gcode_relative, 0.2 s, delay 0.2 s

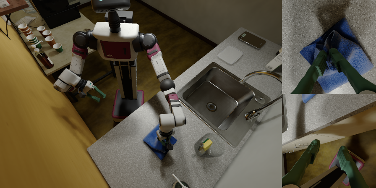R 401 -68 1076, 14 65 -75, 22 -76 -61, 38. L 612 330 986, 23 12 -97, 47 -88 0, 4. Camera 786 197 1791, -51 -3 -86, -7 100 1

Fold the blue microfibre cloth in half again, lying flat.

T2 G91 G1 X-7.5 Y-6.5 Z7.5 A0.1 B0.3 C0.0 S0.0
